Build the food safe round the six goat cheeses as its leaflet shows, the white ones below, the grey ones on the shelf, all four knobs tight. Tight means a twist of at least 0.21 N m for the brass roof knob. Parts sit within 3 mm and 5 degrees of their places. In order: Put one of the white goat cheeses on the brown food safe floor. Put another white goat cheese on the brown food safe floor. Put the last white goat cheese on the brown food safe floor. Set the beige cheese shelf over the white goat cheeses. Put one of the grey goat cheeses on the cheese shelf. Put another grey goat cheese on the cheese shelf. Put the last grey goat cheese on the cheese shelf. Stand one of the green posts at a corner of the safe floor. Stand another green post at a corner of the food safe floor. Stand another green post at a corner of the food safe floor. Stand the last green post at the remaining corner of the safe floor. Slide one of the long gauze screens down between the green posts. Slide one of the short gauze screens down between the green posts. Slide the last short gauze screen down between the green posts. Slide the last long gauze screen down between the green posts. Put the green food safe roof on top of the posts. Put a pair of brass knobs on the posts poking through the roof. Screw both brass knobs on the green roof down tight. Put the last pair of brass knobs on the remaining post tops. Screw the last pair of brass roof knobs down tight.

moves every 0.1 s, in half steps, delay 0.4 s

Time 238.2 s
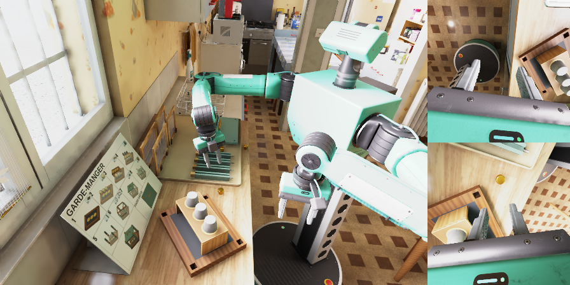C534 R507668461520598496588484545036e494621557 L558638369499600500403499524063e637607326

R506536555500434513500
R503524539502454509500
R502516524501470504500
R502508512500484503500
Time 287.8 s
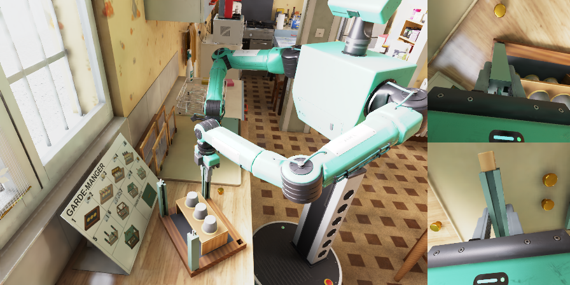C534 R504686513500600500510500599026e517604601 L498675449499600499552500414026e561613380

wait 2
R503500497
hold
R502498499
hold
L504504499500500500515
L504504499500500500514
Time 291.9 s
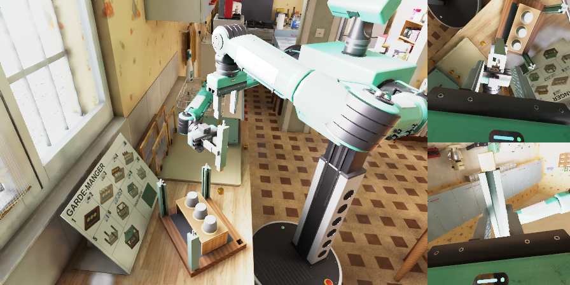C534 R513628430561500421579500561026e506629563 L512595431500600500420500439050e573558362

L500528503500500503500
L500540503498498504500
L501548502500498503500
L501552502
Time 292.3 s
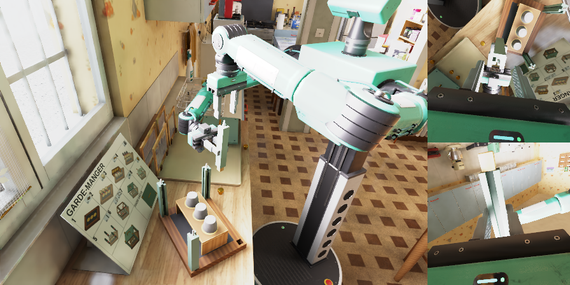C534 R513629430561501421579500561026e506629563 L512596432500600500420500439050e572559363

L503554500
L504552499
L504546499
L503536500
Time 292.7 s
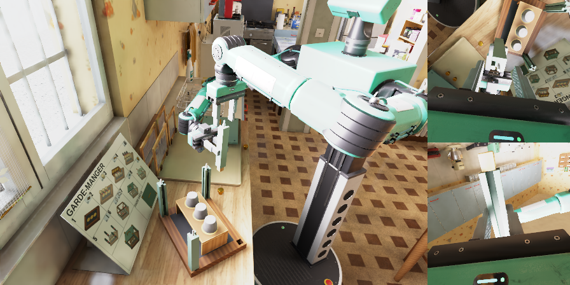C534 R513629430561501421579500561026e506629563 L511605432498600500421499439050e572564361

L503524500
L503514500
hold
hold
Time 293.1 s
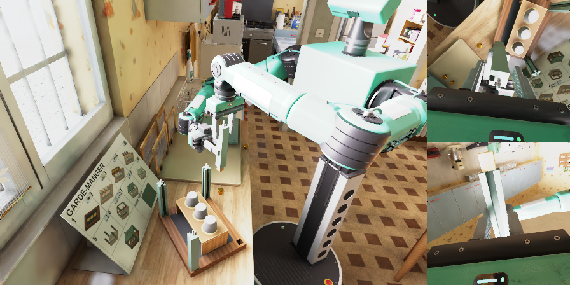C534 R513629430561501421579500561026e506629563 L511615432498600500421499439050e571569360

L504498499500500500460
L504498499500500500460
L503498500500500500460
L503498500
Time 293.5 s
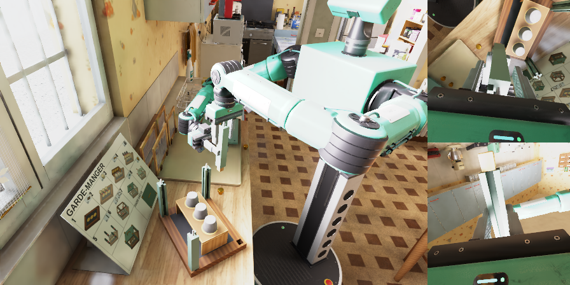C534 R513629430561501421579500561026e506629563 L511618432498600500421499439050e571571360

hold
R504498499500500500500
hold
hold
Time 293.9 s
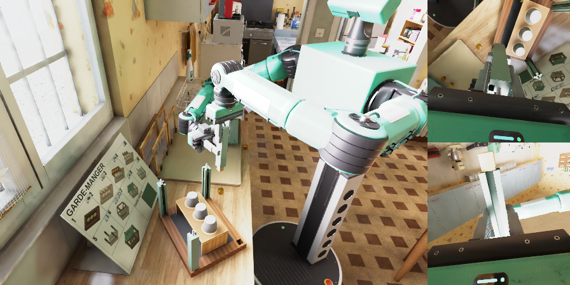C534 R512629430561500421579500561026e506629563 L511618432499600500421499439026e571571360

hold
hold
R504498499500500500519
hold
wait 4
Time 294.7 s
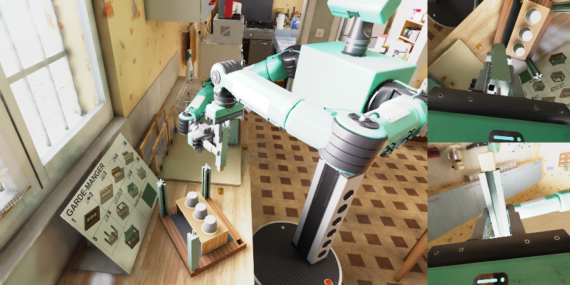C534 R513629430561500421579500561040e506629563 L511618432499600500421499439026e571571360

R500498503
R495498509
R488498520
R478500533
R471500553504500502500 L506504495500494500500
R467500571509500505500e502464553 L511516485500484500500
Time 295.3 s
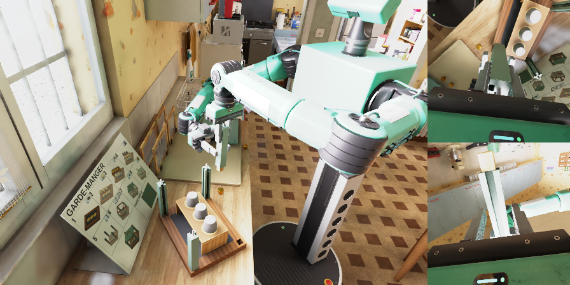C534 R512629431561500421579500561045e506629564 L511618432499600500421499439026e571571360

R475502586520500512500 L520536471500466500500
R483504599530500517500 L529558453500446500500
R495508610540500524500 L537580438502428499500
R504510618548500527500 L543594423502412499500e557544443
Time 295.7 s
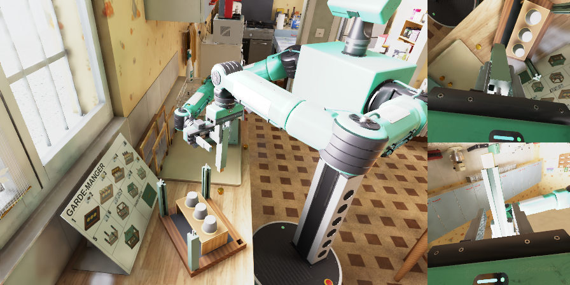C534 R506629441560504420580499560045e507625572 L511620431499600500424499435026e572571359

R508510620553502529500 L548604417500404497500
R509510625554504531500 L550606415500400497500
R508510626554504534500 L547600422499408498500
R503508627554504534500 L541588430499418498500
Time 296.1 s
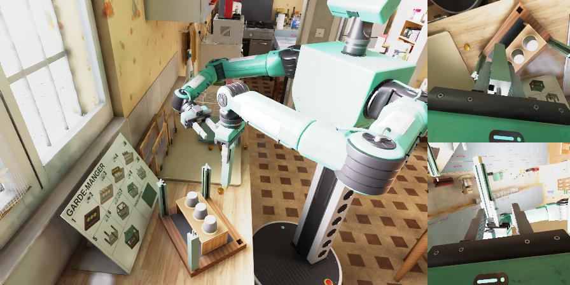C534 R503631464557534425580496559045e511609591 L518636419499600500465500406026e581579349

R499508628555504532500 L531568446499434498500
R490506627554506534500 L521546462499456498500e529520484
R489504628552506535500 L513526479500476500500e513508494
R494502632552506535500 L505508491500490500500
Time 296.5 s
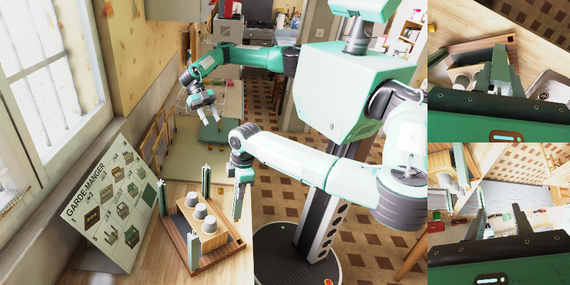C534 R504633490542571444584493554045e520594607 L527657402500600500531500405026e595589339

R503500624549506532500
R512500612544506528500
R516498588535504523500 L503498500
R514498558524504517500
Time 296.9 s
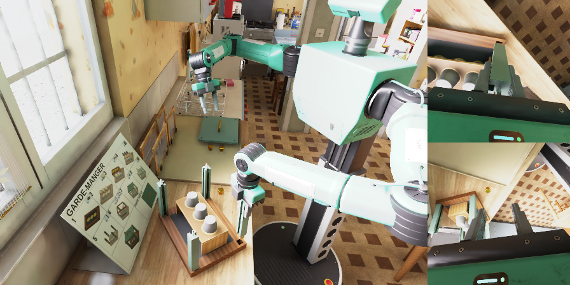C534 R502635514522593469588495548045e528589615 L529664397501600501551500414026e599592337

R511498532513502510500
hold
hold
hold
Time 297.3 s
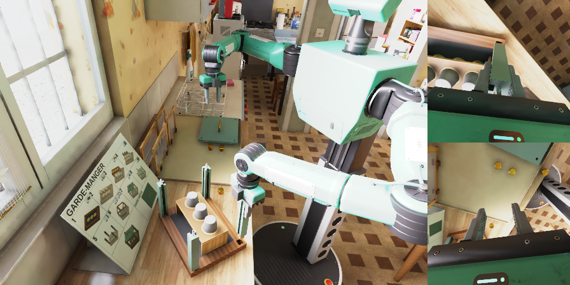C534 R504635536503600496590499543045e539585623 L529664397501600501551500414026e599592337

L504504499
L504510499498498501500
L504516499
L504522499498500501500
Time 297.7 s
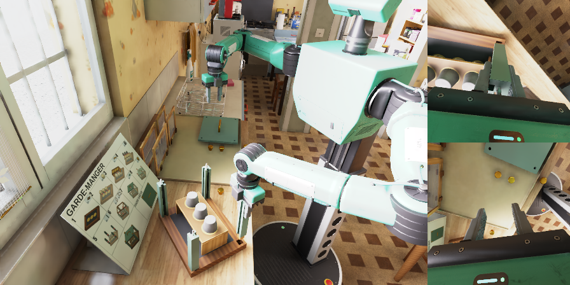C534 R505635538500600500590500543045e542584624 L529664397501600501551500414026e599592337

R503498500 L504526499
L503526500
L503526500
L504526499
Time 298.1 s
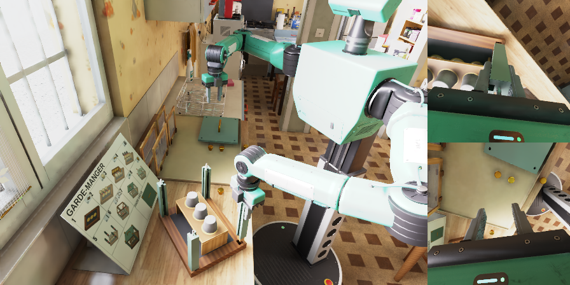C534 R505635538500600500590500543045e542584624 L529668397500600500552499414026e599594337

L504520499
L503514497
L502506499500500500500
hold
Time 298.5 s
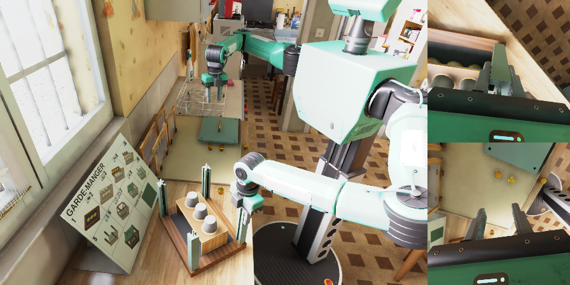C534 R505635538500600500590500543045e542584625 L529673397500600500552500414026e599596338

hold
hold
R491500489502504499488 L504504499500500500514
R478504477500508500500
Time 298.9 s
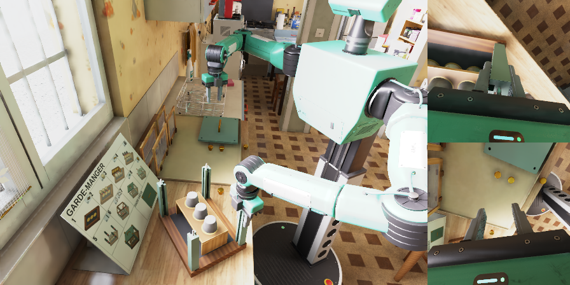C534 R505635539500600500590500543045e542584625 L529675397500600500552500414026e598598338

R457510457501516502500
R439514441501524502500 L500496497
R422516427500530500500 L502488499
R410518416500534500500 L502480499
R406520411500534503500e413520406 L503464500
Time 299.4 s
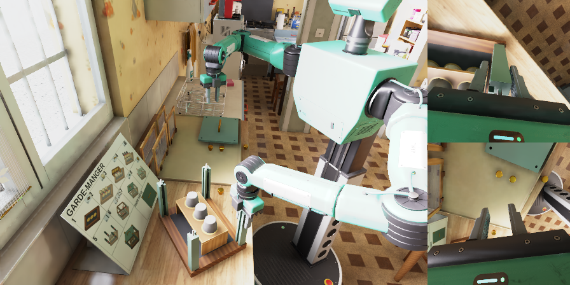C534 R501636535501600500592500539033e535586620 L530676397500600500552500414040e598598338

R408520413500534503500e423518406 L504446499
R417518421500532503500e435512411 L509426498
R430516433500528503500e448512421 L516410497
R449510451500520503500 L535402495
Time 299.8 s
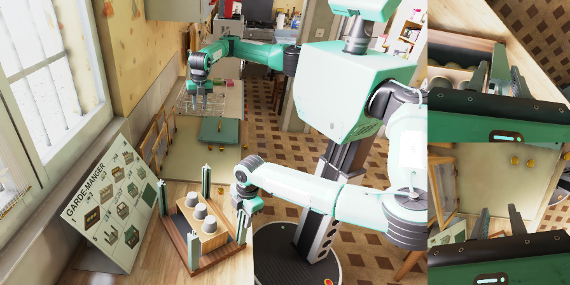C534 R486639522501600500598499520033e521590608 L529674397500600499552500414040e599597338

R467504470498512501500 L554402490e543452477
R487500487498506501500e490498482 L565412485e553454477
Re495502491 L567426487
R503498500 L555448488
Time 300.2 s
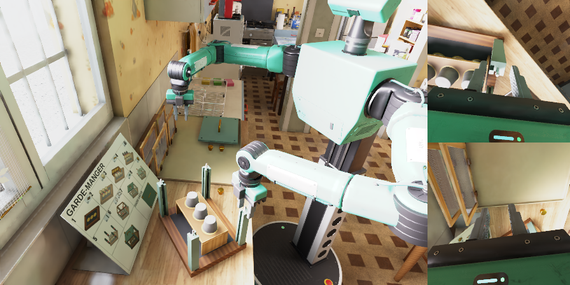C534 R466644504501600500600499496033e506593587 L531657396500600499552500414040e603588335

L538468492502500499500
L517484496
hold
hold
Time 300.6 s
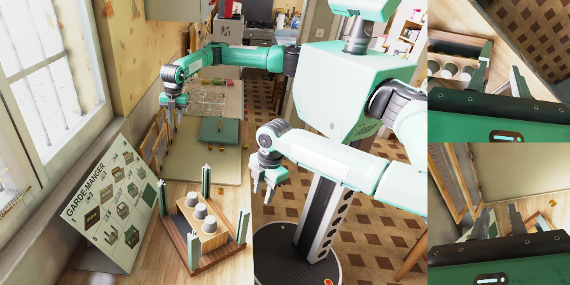C534 R464645501501600500600499492033e505593586 L542642394499600499552500414040e612581331

hold
hold
hold
R503496500
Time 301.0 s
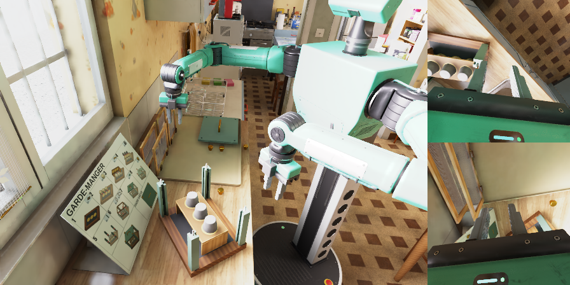C534 R463645501501600500600499492033e505593585 L547637392500600500552500414040e617580330

hold
hold
R504498502
L504498502
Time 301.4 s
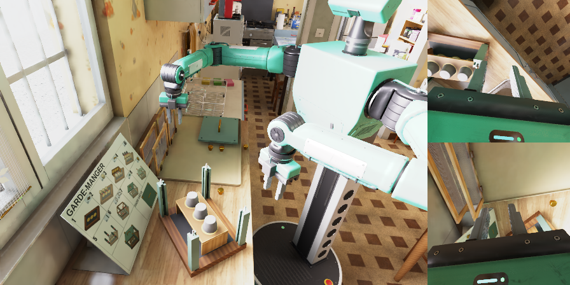C534 R463645501501600500600499492033e505593585 L547637393500600500552500414040e616580330

hold
R497500503
R489506509
R474516516
R459526526501500502500
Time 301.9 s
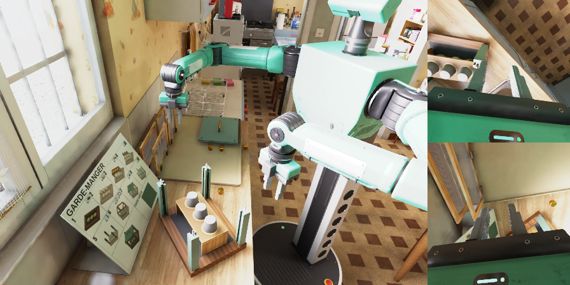C534 R464644501501600500600499492033e505593586 L547637393500600500552500414040e616580330

R449532532
R444534536
R445536534500502500500
R452540529
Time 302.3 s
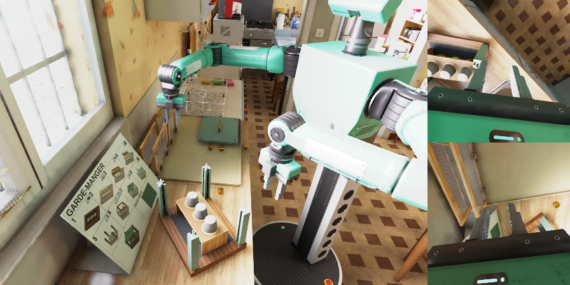C534 R459647504500600500600500492033e505594586 L547637393500600500552500414040e616580330

R465544521
R482550512
R495552507
R501550502
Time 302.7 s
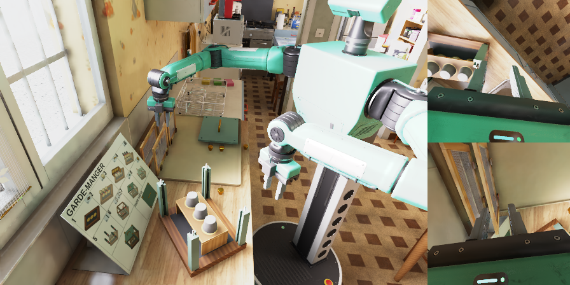C534 R446656511501600500600499491033e505597584 L547637393500600500552500414040e616580330

R503544500
R503538500
R503526500
R503516500
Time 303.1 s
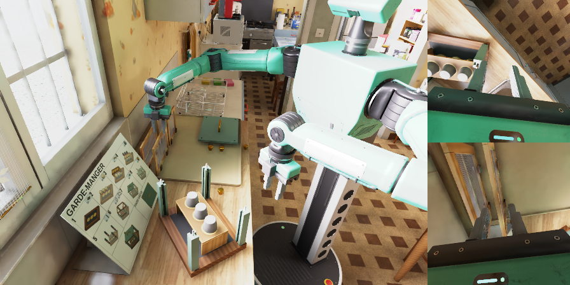C534 R443666513501600500600499491033e505600583 L547637393500600500552500414040e616580330

R503508500
hold
hold
R503498500501500502468
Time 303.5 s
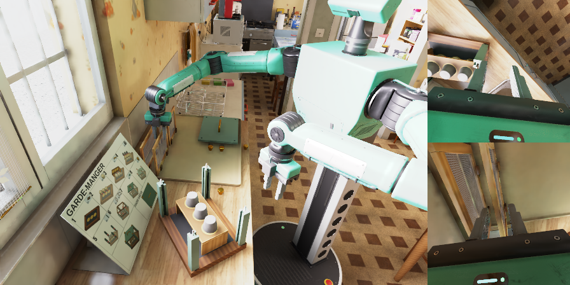C534 R443673513500600500600500491033e505603582 L547637393500600500552500414040e616580330

hold
hold
hold
R500494500
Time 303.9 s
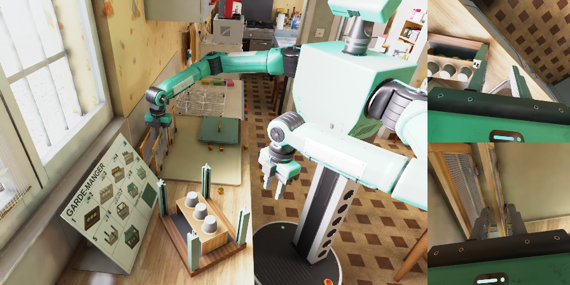C534 R443674513500600500600500491029e505604582 L547637393500600500552500414040e616580330

R500488500
R500478500
R502458499
R502440499
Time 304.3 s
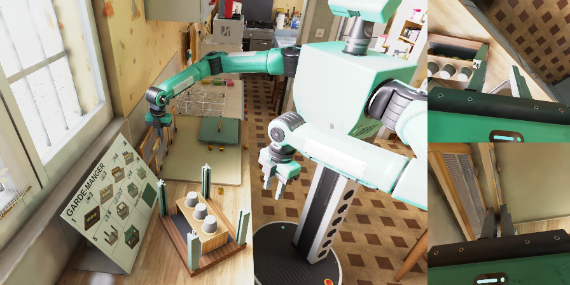C534 R443674513501600501600499491008e505604582 L547637393500600500552500414040e616580330

R500426500
R503420500
R503434500
R503454500
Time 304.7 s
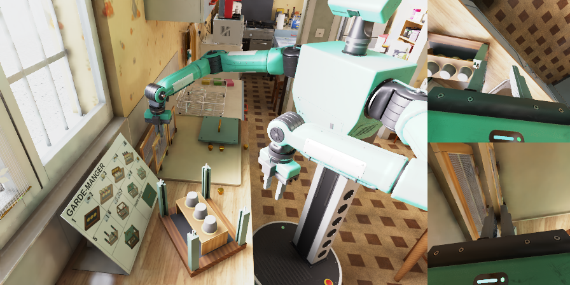C534 R443669513501600501600499491008e505602583 L547637393500600500552500414040e616580330

R503476500
hold
hold
R505488491500498500500 L489494493503494500540
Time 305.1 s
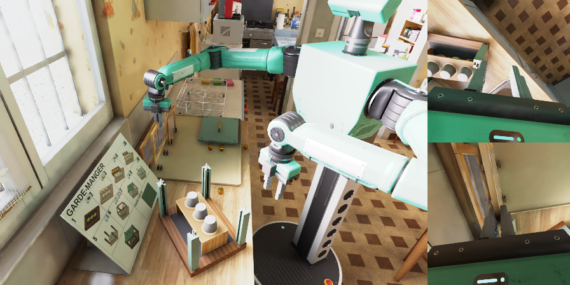C534 R443654513500600501600500491008e505597584 L547637393500600500552500414040e616580330

R509474477500496500500 L476486483507484499540
R514456457500492500500 L455476470514474499540
R517442442500488500500 L433468456519464498540
R522428425500486500500 L416458445522454495530e474494509
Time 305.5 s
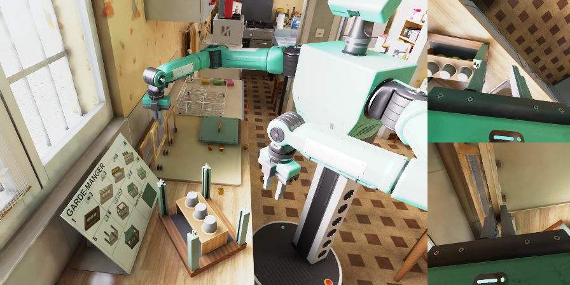C534 R443653513500600501600500491008e504596584 L547637393500600500552500415040e616580330

R522418417500484500500 L405454438526446491500e462492513
R524412413500484500500 L397448434528444490500e453490518
R526416412500484500500 L395450436528444487500
R528428407498482501500 L395446436529446484500
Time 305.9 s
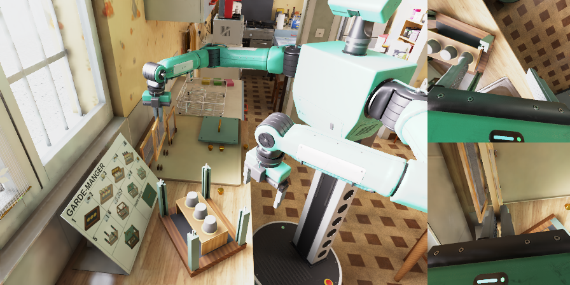C534 R446641501500600501600500499008e501593577 L533631384501599514573509432110e614579330

R529442403498482501500 L398448439527448483500
R531462397499484498500 L409452446524454483500
R534478390499484498500 L424460454520460483500
R535490386500482500500 L446470466514472489500
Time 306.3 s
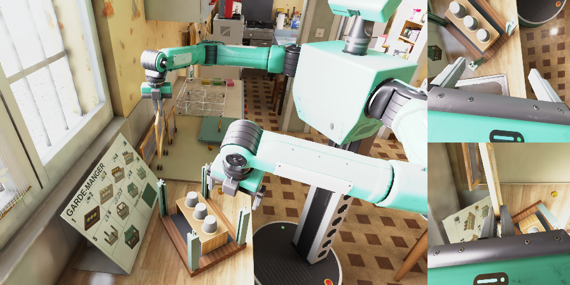C534 R451625482499600501599501512008e496586563 L510620370501594535594511469110e602578335

R536494383500482503500 L467480478509482492500
R537496381498482501500 L487488490
R536496383500484500500 L499494498500496500500
R536498383500484500500
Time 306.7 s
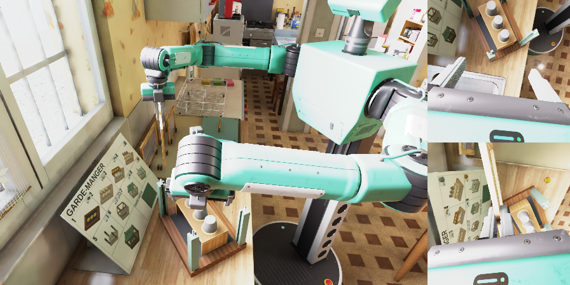C534 R457619459500600501597500524008e493583544 L493612360500587550600501498110e586576345

R536498383498484501500
R534498384498482501500
R532498388498482501500
R530498398498484501500
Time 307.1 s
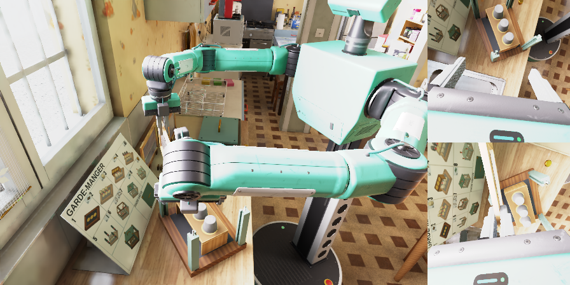C534 R464619436500600501594499534008e493582527 L491610358499586552600500502110e584576347

R525498414498488501500
R519498441498492501500
R513498466498494501500
R505496488
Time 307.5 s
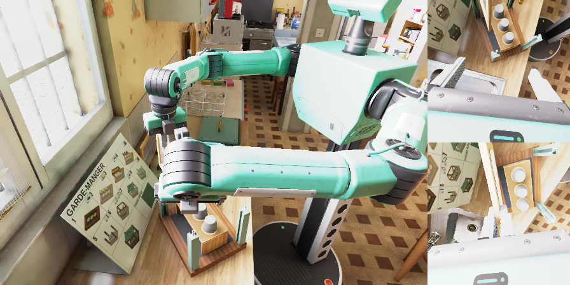C534 R470619411500600501589500546008e499580502 L491611358499586552600500502110e584576347

hold
hold
hold
hold
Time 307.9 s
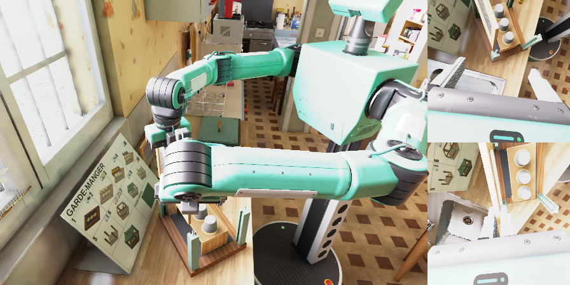C534 R474619399499600501586500552008e507578486 L491611358499586552600500502110e584576347

hold
L502496506
R502498506
hold
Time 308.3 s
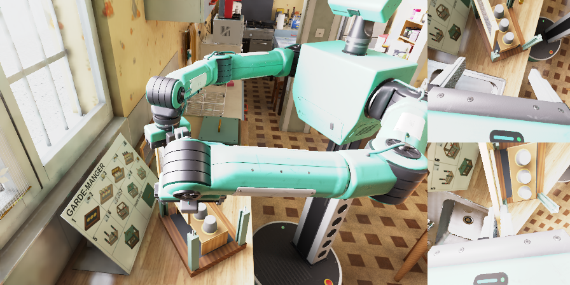C534 R474619399500600500586500551008e507578486 L491610358499586552600500502110e584575347

hold
R502498506
hold
R504498505
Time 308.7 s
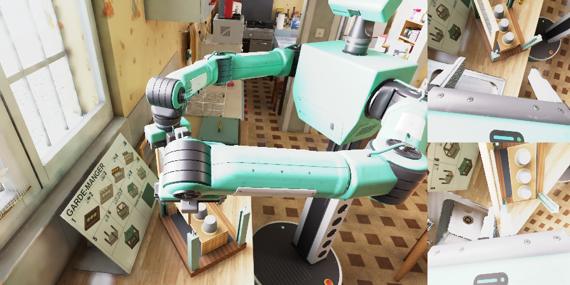C534 R474619399500600500586500551008e507578486 L491610358499586552600500502110e584575347

R505502503
R508508504
R511514504
R508520504
R505526503
R505526503
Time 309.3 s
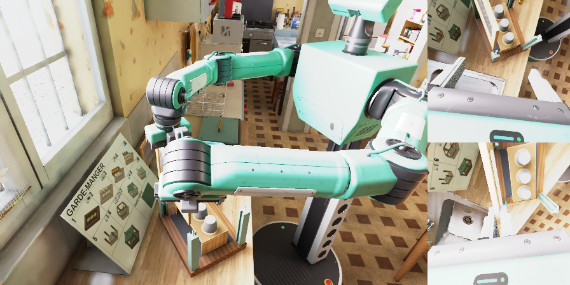C534 R474620399500600500586500551008e507579487 L491610358499586552600500502110e584575347

R504524505
R504520505
R502516506
R503512503
